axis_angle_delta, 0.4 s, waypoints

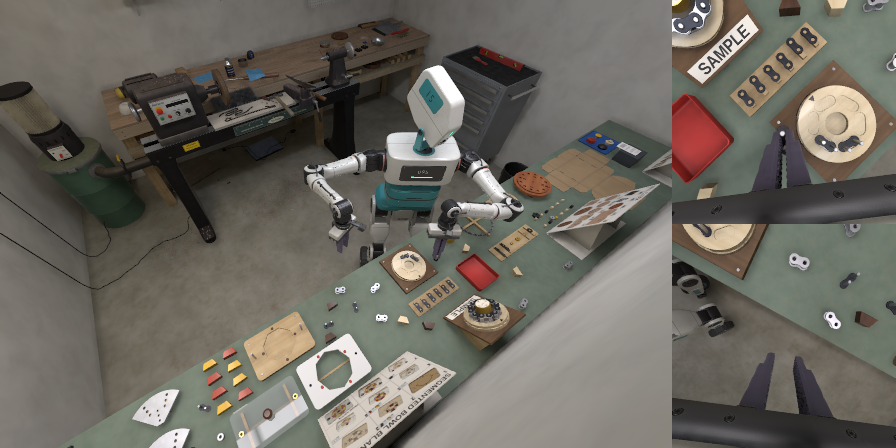R 468 -368 1030, 0 0 -100, 82 -58 0, 30. L 467 60 975, 24 -1 -97, -3 -100 0, 7. Base. Camera 1167 -365 2095, -61 -3 -79, -3 100 -1

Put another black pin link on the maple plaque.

right position: 0.0 0.0 0.0
left position: -0.4 -13.6 -1.5; rotation: -0.02 -0.03 -1.00 8.1; gripper: 0.4
base: 0.0 0.0 0.0
